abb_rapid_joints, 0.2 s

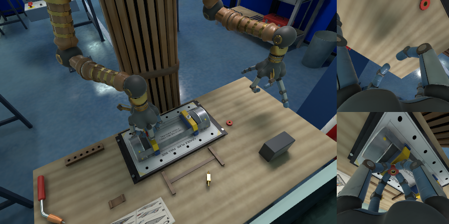R joints -68 -21 29 115 10 -95 -61, 374 -89 115, 1 2 -100, -21 98 1, 27, tips 0 -22 178, 23 0 178, 0 25 178, -23 1 178. L joints -31 -33 56 116 27 -96 85, 298 526 153, 0 0 -100, 20 -98 0, 31, tips 0 26 162, 146 0 157, 0 -25 163, -145 0 158. Torso joints 694. Base. Camera 885 -69 813, -65 11 -75, 23 97 -6
T_ROB_R: MoveAbsJ [-67.6,-20.6,29.3,114.9,10.3,-95.4,-61.2], vmax, fine, tool0;
T_ROB_R: g_MoveTo 27.2;
T_ROB_R: Set_thumb [0.0,-22.0,177.8];
T_ROB_R: Set_index [23.2,-0.2,177.9];
T_ROB_R: Set_middle [0.3,24.8,177.8];
T_ROB_R: Set_ring [-23.4,0.9,178.3];
T_ROB_L: MoveAbsJ [-30.8,-32.7,55.6,116.3,26.6,-95.7,84.6], vmax, fine, tool0;
T_ROB_L: g_MoveTo 31.4;
T_ROB_L: Set_thumb [0.0,25.6,162.3];
T_ROB_L: Set_index [145.9,-0.2,157.4];
T_ROB_L: Set_middle [-0.2,-25.5,162.9];
T_ROB_L: Set_ring [-145.4,-0.2,157.7];
Set_torso [694.4];
Set_base [0.0,0.0,0.0];

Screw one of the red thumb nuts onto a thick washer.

T_ROB_R: MoveAbsJ [-61.8,-19.5,25.2,114.9,8.1,-95.9,-37.8], vmax, fine, tool0;
T_ROB_R: g_MoveTo 12.6;
T_ROB_R: Set_thumb [0.0,-8.6,170.4];
T_ROB_R: Set_index [3.1,-1.3,166.9];
T_ROB_R: Set_middle [1.1,4.1,166.2];
T_ROB_R: Set_ring [-0.5,0.7,165.5];
T_ROB_L: MoveAbsJ [-30.9,-32.7,55.6,116.3,26.5,-95.8,84.6], vmax, fine, tool0;
T_ROB_L: g_MoveTo 31.7;
T_ROB_L: Set_thumb [0.0,25.7,162.3];
T_ROB_L: Set_index [145.7,-0.2,157.6];
T_ROB_L: Set_middle [-0.2,-25.7,162.2];
T_ROB_L: Set_ring [-145.5,-0.2,157.6];
Set_base [0.0,-0.1,0.0];
